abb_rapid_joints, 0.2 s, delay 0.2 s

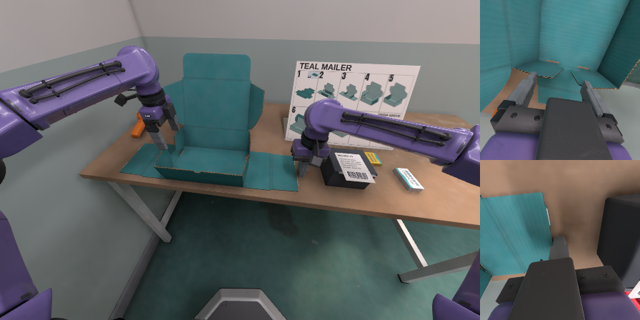R joints 127 46 61 102 -33 -102 84, 491 -202 12, -1 0 -100, -6 -100 0, 0. L joints 131 38 59 78 -24 -111 -29, 569 245 102, 5 -1 -100, -99 13 -5, 90. Torso joints 505. Base. Head 1 45. Camera 130 0 424, 71 1 -70, 1 -100 0
T_ROB_R: MoveAbsJ [126.8,45.7,61.1,102.4,-33.4,-102.5,84.1], vmax, fine, tool0;
T_ROB_R: g_MoveTo 0.0;
T_ROB_L: MoveAbsJ [131.3,37.7,58.9,77.6,-23.7,-111.1,-29.0], vmax, fine, tool0;
T_ROB_L: g_MoveTo 89.6;
Set_torso [505.3];
Set_base [0.0,0.0,0.0];
Set_head [0.7,44.7];

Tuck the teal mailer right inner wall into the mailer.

T_ROB_R: MoveAbsJ [129.7,51.3,61.7,115.2,-52.1,-92.0,89.4], vmax, fine, tool0;
T_ROB_L: MoveAbsJ [130.5,37.3,58.7,76.9,-23.6,-111.1,-29.4], vmax, fine, tool0;
T_ROB_L: g_MoveTo 90.1;
